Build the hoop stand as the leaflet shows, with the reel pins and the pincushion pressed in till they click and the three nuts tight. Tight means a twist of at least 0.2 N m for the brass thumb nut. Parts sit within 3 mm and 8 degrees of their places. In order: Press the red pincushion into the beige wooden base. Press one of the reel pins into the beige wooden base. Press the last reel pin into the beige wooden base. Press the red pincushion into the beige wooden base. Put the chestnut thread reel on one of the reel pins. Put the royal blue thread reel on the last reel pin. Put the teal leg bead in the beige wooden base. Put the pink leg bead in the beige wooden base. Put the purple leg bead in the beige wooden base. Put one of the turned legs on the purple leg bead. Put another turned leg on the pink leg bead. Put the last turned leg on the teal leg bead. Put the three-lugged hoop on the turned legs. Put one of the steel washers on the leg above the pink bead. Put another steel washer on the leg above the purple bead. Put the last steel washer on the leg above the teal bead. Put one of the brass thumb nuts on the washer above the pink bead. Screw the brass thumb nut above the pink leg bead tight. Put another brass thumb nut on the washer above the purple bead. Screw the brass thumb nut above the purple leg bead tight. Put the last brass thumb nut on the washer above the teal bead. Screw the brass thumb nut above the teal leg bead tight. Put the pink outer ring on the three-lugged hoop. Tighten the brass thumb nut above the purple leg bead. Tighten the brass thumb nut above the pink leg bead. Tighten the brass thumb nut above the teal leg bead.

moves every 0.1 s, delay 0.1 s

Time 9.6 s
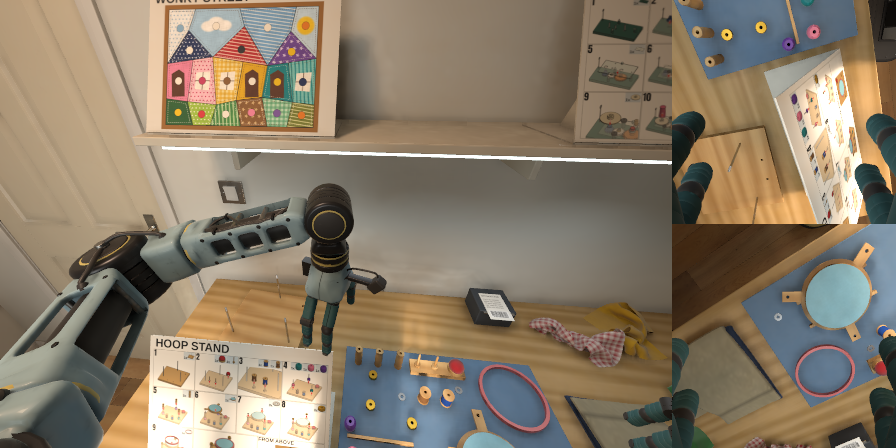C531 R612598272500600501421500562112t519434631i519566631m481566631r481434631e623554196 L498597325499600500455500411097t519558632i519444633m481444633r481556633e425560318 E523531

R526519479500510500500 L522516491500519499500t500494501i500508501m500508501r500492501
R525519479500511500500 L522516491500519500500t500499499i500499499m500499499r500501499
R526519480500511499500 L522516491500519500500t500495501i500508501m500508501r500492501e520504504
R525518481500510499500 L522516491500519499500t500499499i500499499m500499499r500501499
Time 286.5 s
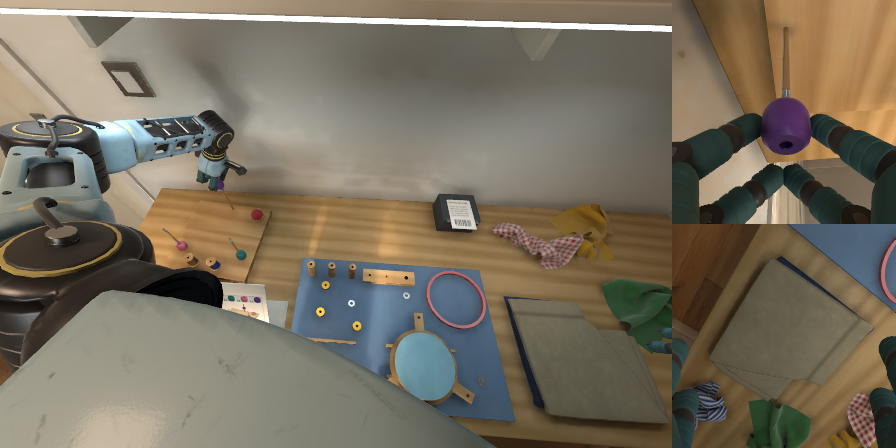C557 R635603250500600500449500586112t519434631i519566631m481566631r481434631e614546175 L404645384458590511474499404025t518522631i519481631m481493630r481506631e405558315 E529557

L500507499
L500508499
hold
L500502499
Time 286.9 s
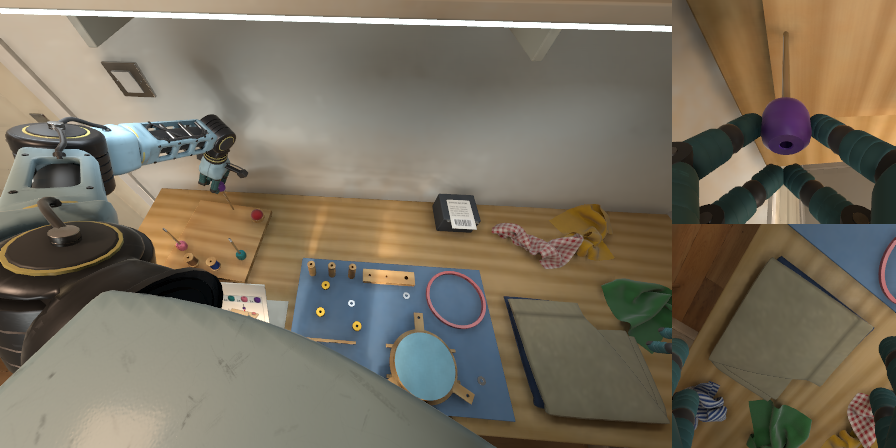C557 R635603250500600500449500586112t519434631i519566631m481566631r481434631e614546175 L405647384458590511474499404025t518522631i519481631m481493630r481506631e406560315 E529557

hold
hold
L500503499
L500507499
L500512499
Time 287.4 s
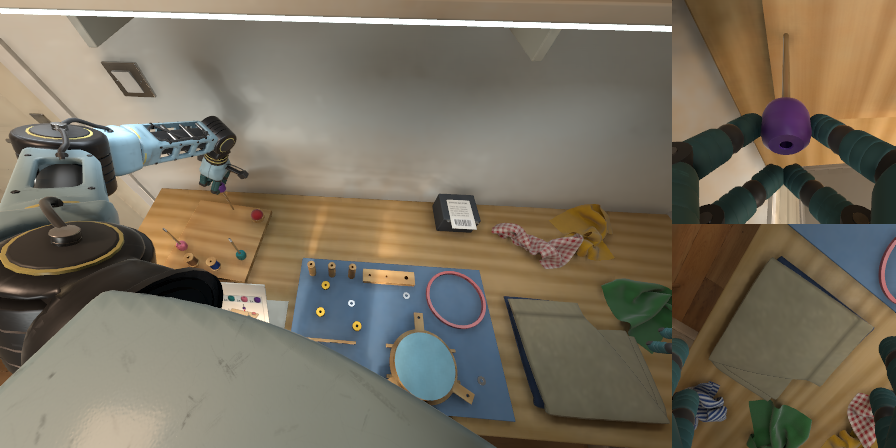C557 R635603250500600500449500586112t519434631i519566631m481566631r481434631e614546175 L405648384458590511474499404025t518522631i519481631m481493630r481506631e406560316 E529557

L500516500
L499518500
L499520500
L499522499
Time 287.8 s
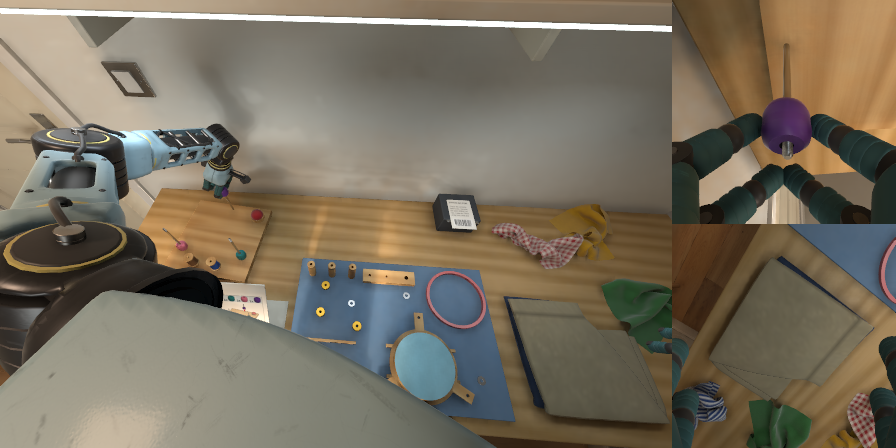C557 R635603250500600500449500586112t519434631i519566631m481566631r481434631e614546175 L405654384458590511474499404025t518522631i519481631m481493630r481506631e409563317 E529557

L500524499500500500500
L500523498
L499522498
L500519498
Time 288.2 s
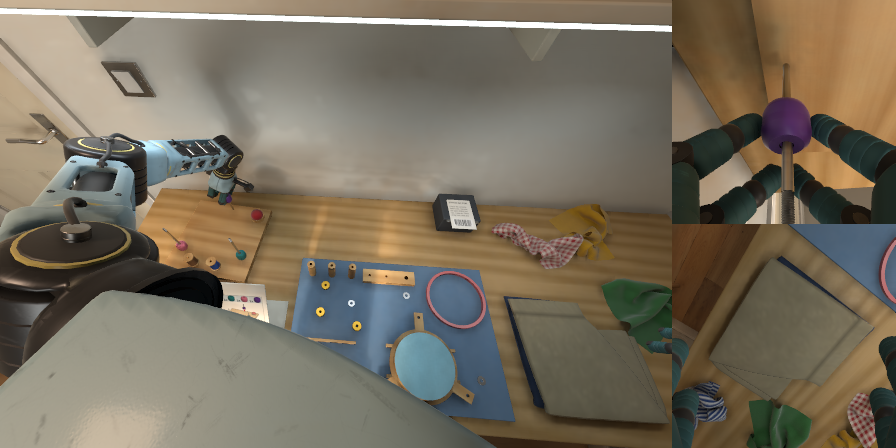C557 R635603250500600500449500586112t519434631i519566631m481566631r481434631e614546175 L404663384458590510474499403025t518522631i519481631m481493630r481506631e413568318 E529557

L501516498
L501509498
hold
hold
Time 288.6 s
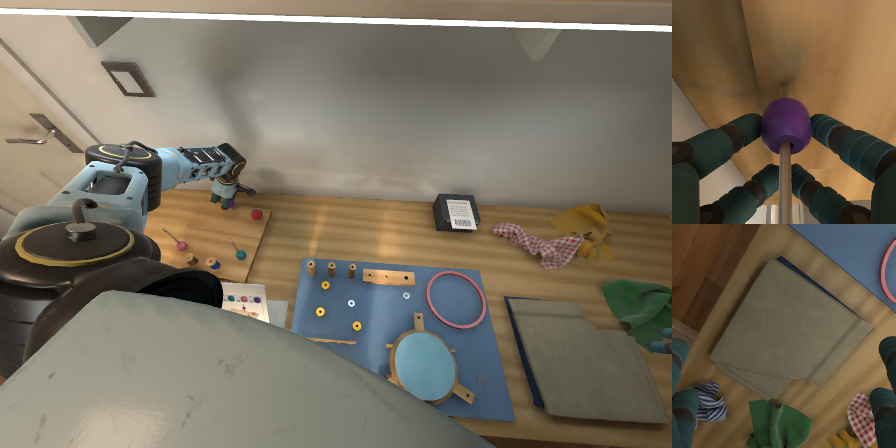C557 R635603250500600500449500586112t519434631i519566631m481566631r481434631e614546175 L405668384458590510474499404024t518521631i519481631m481493630r481506631e417572319 E529557

hold
Lt500498499i500503499m500503499r500497499
Lt500499500i500501500m500501500r500499500
Lt500501500i500499500m500499500r500501500
Lt500504500i500497500m500497500r500503500
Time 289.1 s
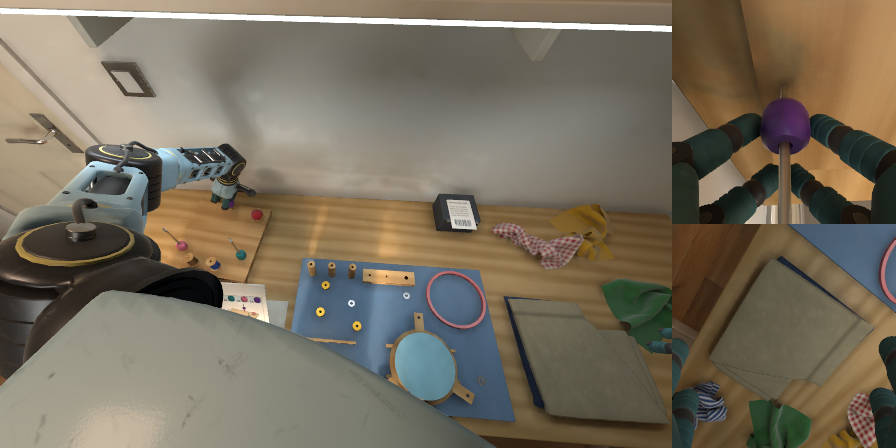C557 R635603250500600500449500586112t519434631i519566631m481566631r481434631e614546175 L405668384458590511474499404025t518522631i519480631m481493631r481507631e417572319 E529557

Lt500506500i500495500m500495500r500505500
Lt500509500i500490500m500482500r500519500
Lt500504500i500494500r500518500
Lt500499500i500498500m500487500
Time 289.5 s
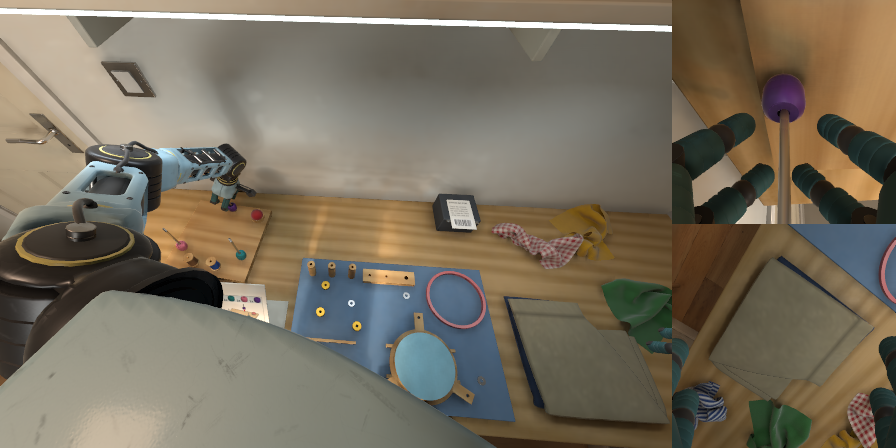C557 R635603250500600500449500586112t519434631i519566631m481566631r481434631e614546175 L405668384458590511474499404040t518529631i519473631m481482631r481517632e417572319 E529557

hold
hold
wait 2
L502498499
L505495499
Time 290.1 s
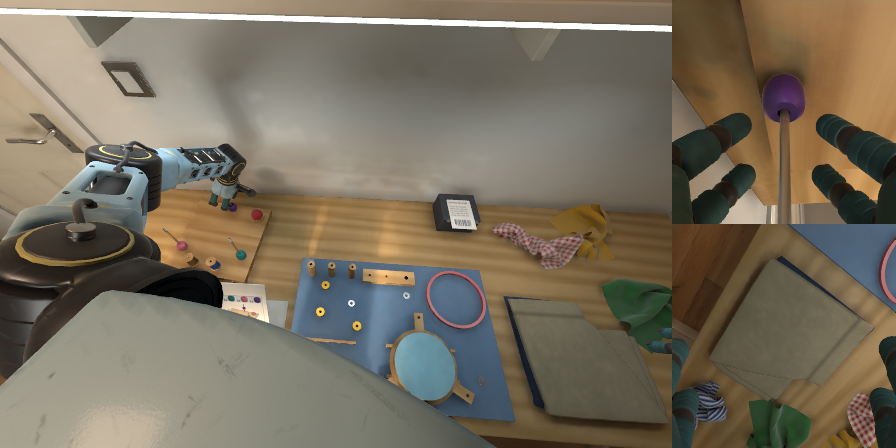C557 R635603250500600500449500586112t519434631i519566631m481566631r481434631e614546175 L405668384458590511474499404038t518527631i519472631m481473631r481527631e417572319 E529557

L510491498
L515487497
L521484493
L527482489500499499500
